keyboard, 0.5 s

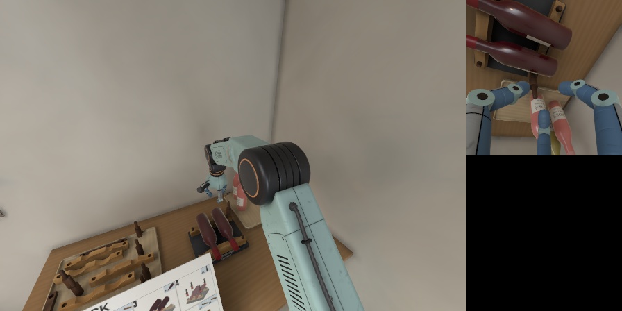R -75 513 622, -5 98 21, -32 -22 92, 44, tips 0 -30 146, 26 15 146, -26 15 147. Base. Camera 743, 0 44 90, 100 0 0

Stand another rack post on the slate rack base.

> a103 f24 s92 k5 q28 l6
